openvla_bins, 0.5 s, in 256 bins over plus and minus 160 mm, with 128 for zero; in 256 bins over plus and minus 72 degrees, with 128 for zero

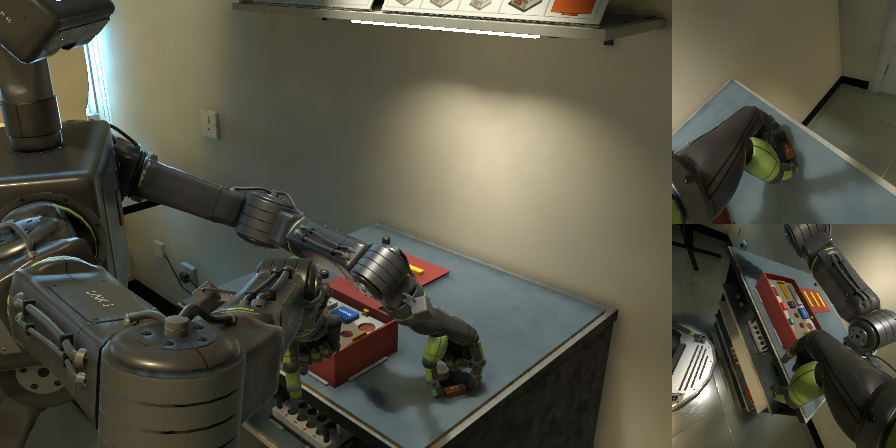R -49 209 895, 2 92 39, 14 -39 91, 24, tips 15 20 124, 15 74 125, 7 44 74, -10 40 66, -22 39 60. L 181 246 1006, 8 97 23, -95 14 -28, 25, tips 15 -19 124, 15 -75 125, 7 -43 74, -10 -40 66, -22 -39 59. Base. Camera 640, -2 -92 -38

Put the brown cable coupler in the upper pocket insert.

128 128 128 128 128 128 62 128 128 128 128 128 128 128 128 128 128 128 128 128 128 128 129 127 128 127 127 129 40 128 121 128 128 135 128 128 128 128 128 128 128 128 128 128 128 128 128
